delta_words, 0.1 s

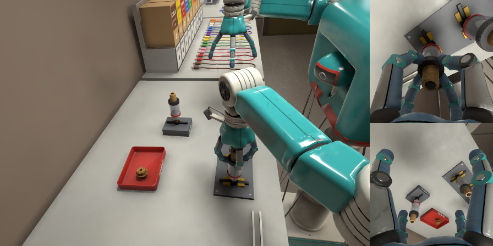R 129 308 726, 0 100 0, -16 0 -99, 126, tips 0 -73 123, 72 0 123, 0 72 123, -72 0 123. L 87 449 394, -1 100 0, -1 0 100, 31, tips 0 21 122, 22 0 122, 0 -23 122, -22 0 122. Base. Camera 564, -6 63 78, 99 10 0

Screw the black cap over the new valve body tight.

R right 0 L right 0 cw 1 close 15t500469478i457499465m499543464r543499464 B500500500
